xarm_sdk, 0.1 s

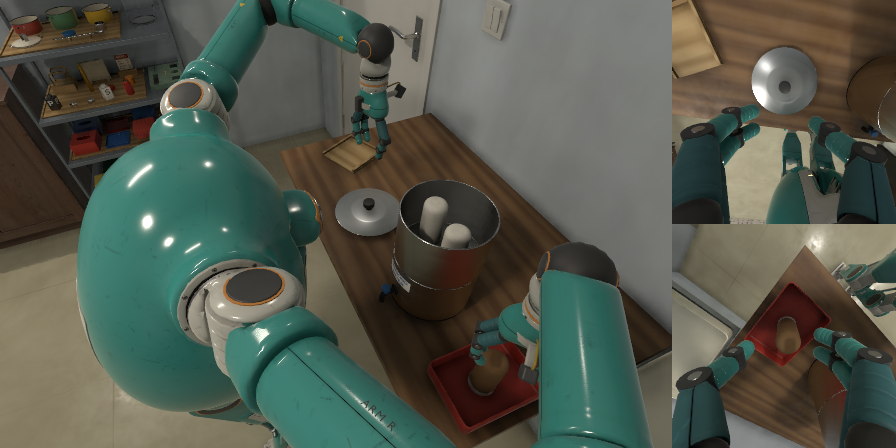R 379 -344 186, 0 0 -100, -68 73 0, 66, tips 0 -42 145, 12 41 147, -12 41 147. L 402 199 231, 0 -1 -100, 9 -100 1, 54, tips 0 36 145, 12 -35 146, -12 -35 146. Base. Camera 56 -470 770, 24 63 -74, 93 -38 -3
right.set_servo_cartesian([379.3, -343.8, 186.2, 179.9, -0.1, -137.0])
right.set_gripper_position(444)
right.move_thumb(0.0, -42.0, 145.3)
right.move_index(11.5, 40.7, 146.5)
right.move_middle(-11.5, 41.3, 146.7)
left.set_servo_cartesian([401.8, 198.8, 230.8, 179.7, 0.2, 5.2])
left.set_gripper_position(364)
left.move_thumb(0.0, 36.3, 145.4)
left.move_index(11.5, -34.8, 146.3)
left.move_middle(-11.5, -34.8, 146.3)
base.move(0.0, 0.0, 0.0)

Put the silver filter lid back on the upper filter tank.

right.set_servo_cartesian([379.2, -343.7, 185.9, 179.9, -0.2, -137.0])
right.set_gripper_position(445)
right.move_thumb(0.0, -42.3, 145.3)
right.move_index(11.5, 41.1, 146.5)
right.move_middle(-11.5, 41.5, 146.8)
left.set_servo_cartesian([401.8, 198.8, 191.8, 179.7, 0.2, 3.2])
left.set_gripper_position(366)
left.move_index(11.5, -35.1, 146.3)
left.move_middle(-11.5, -34.7, 145.7)
base.move(-0.1, 0.0, 0.0)
